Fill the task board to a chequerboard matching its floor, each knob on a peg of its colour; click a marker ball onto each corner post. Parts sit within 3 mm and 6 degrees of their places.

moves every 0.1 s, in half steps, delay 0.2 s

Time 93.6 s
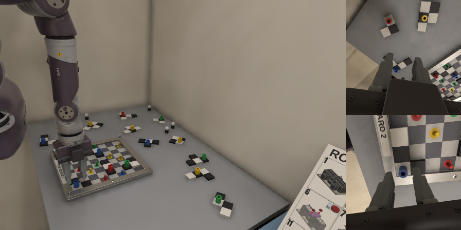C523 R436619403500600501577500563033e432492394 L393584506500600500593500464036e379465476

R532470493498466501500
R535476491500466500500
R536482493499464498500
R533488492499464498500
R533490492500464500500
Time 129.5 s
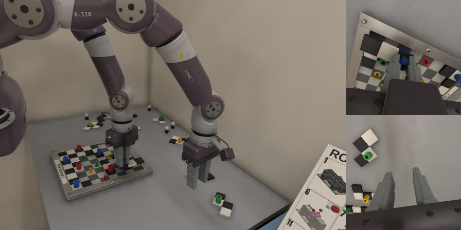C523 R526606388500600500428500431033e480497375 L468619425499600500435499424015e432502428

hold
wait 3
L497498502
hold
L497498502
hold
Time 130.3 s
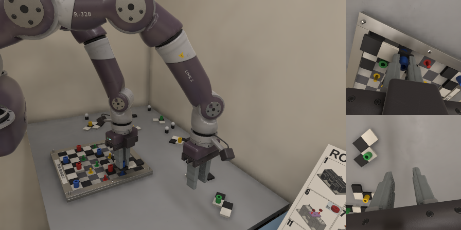C523 R526606388500600500428500431033e480497375 L468620425500600500435500424015e432503428

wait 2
L497500499500498500500
L497504499
L497508499
L498508501
L498508501
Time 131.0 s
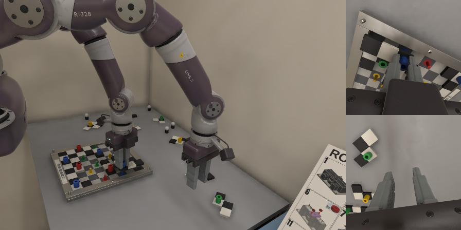C523 R526606388500600500428500431033e480497375 L468621425499600500435499424015e432503428

L497506499
L494504499
L496506501
L498504501
L498502501
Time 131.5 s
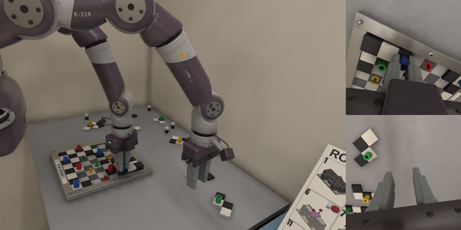C523 R526606388500600500428500431033e480497375 L467624425499600500435500424015e433506428

L497502499
hold
hold
hold
L498500501
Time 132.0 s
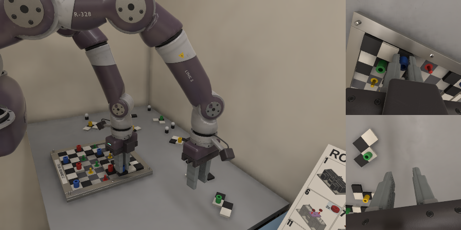C523 R526606388500600500428500431033e480497375 L468625425499600500435499424015e433507428

hold
L498502501
L497504502
L496506501
L497504499
L497502499
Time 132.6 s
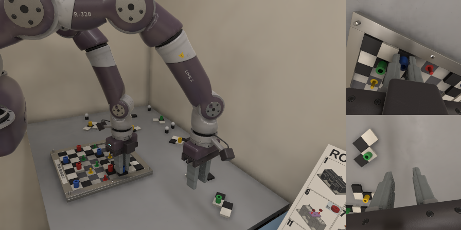C523 R526606388500600500428500431033e480497375 L467626425499600500435499424015e433508428

hold
hold
hold
L498500501
L498500501500498500519
hold
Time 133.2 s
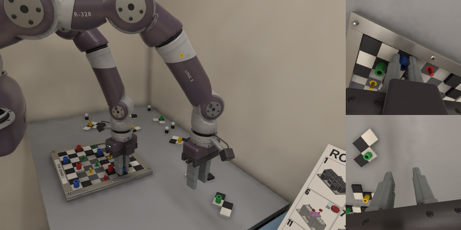C523 R526606388500600500428500431033e480497375 L467627425499600500435500424015e433508428

hold
hold
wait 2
L496492501
L496486498
L497476499
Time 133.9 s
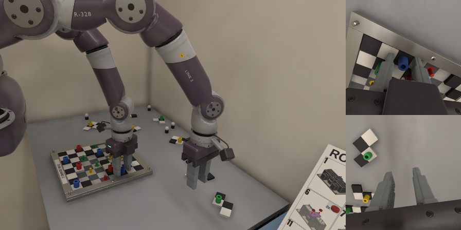C523 R526606388500600500428500431033e480497375 L467627425499600500436499423034e433508428

L497464502
L492456510500502500500
L485454522500504500500
L472460540500506500500
L461470557500508500500
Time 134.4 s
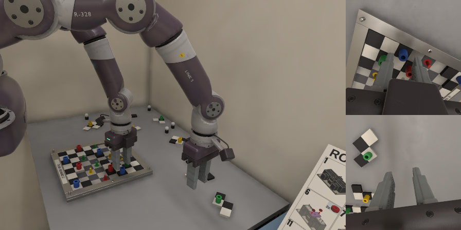C523 R526606388500600500428500431033e480497375 L466618426500600500435500424034e431499429

L454482569500510500500
L451494575500510500500
L450500576501510502500
L450502574501512502500
L449500572501512502500
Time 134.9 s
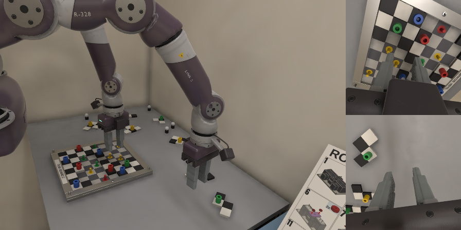C523 R526606388500600500428500431033e480497375 L456613443500600499429500430034e426491442

L449498572503510501500
L447498576503510501500
L447498580500512500500
L449498579500512500500
L452500577503510501500
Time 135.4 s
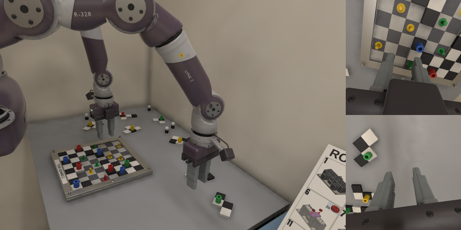C523 R526606388500600500428500431033e480497375 L442613464500600500422500438034e420489458

L451500578503510501500
L452498580501512502500
L454498579501512502500
L454500576501510502500
L455502570502510499500
